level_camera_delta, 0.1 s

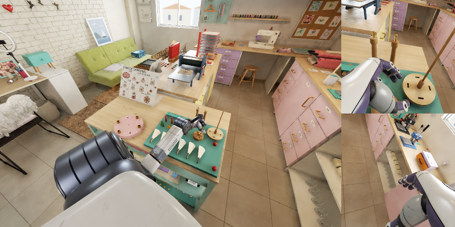R 446 296 104, 0 100 0, 93 0 38, 96, tips 15 -12 123, 21 106 124, 4 106 125, -13 107 122, -28 104 102. L 219 610 534, 70 71 -7, -10 0 -99, 46, tips 15 -16 124, 24 -77 125, 6 -77 125, -10 -41 66, -21 -39 60. Head 51 42. Camera 719, 0 67 74, 100 0 0

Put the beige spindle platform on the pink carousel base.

R500500500 L541506513500499500499t500499500i500500500m500500500r500500499l500500500
